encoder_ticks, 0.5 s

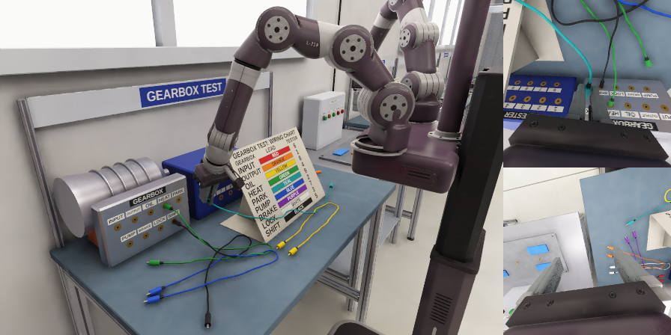R joints 41 20 5 114 0 41 -41, 332 -421 1178, 0 0 -100, 0 100 0, 94. L joints 37 39 25 95 -97 -19 52, 465 401 1019, 43 -9 -90, 20 98 0, 12. Torso joints 880. Base. Camera -156 966 1431, 58 -73 -36, -78 -62 0
2511,2273,2104,3347,2049,2514,1587,94,2469,2497,2332,3132,946,1828,2641,12,880,0,0,2048

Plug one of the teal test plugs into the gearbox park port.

2512,2272,2104,3348,2050,2514,1585,94,2415,2578,2167,3147,847,1887,2921,0,880,0,0,2048
